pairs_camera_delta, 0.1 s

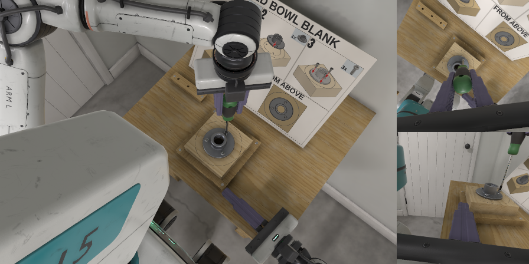R 74 157 779, -68 -60 43, 72 -67 20, 0. L 66 -52 668, 5 34 94, 100 -9 -2, 31. Base. Camera 1641, -5 -34 -94

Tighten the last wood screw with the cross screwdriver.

R: position x=+0 y=+0 z=+0 | L: position x=+0 y=+0 z=+0 rotation rx=+0.0 ry=+0.0 rz=+0.1 grip=-31 | base forward=+0 left=+0 turn_left=+0.0
